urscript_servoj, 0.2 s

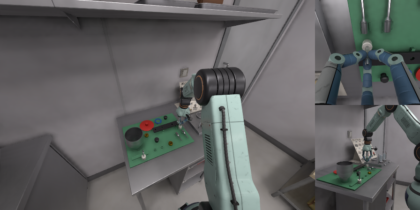R joints 30 29 95 5 50 -82, 447 -260 86, 0 0 -100, 65 76 0, 3, tips 0 -10 145, 8 5 145, -8 4 145. Torso joints 280. Base. Camera 48 167 665, 70 -39 -60, -49 -87 0
servoj([0.5171, 0.4999, 1.6498, 0.0802, 0.8749, -1.4334])
rq_move(249)
set_thumb([0.000, -0.010, 0.145])
set_index([0.008, 0.005, 0.145])
set_middle([-0.008, 0.004, 0.145])
set_torso([0.280])
set_base([0.000, 0.000, 0.0000])

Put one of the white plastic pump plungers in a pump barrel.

servoj([0.5193, 0.4746, 1.6352, 0.0779, 0.9153, -1.4315])
rq_move(220)
set_thumb([0.000, 0.010, 0.132])
set_index([-0.019, -0.011, 0.122])
set_middle([0.019, -0.011, 0.123])
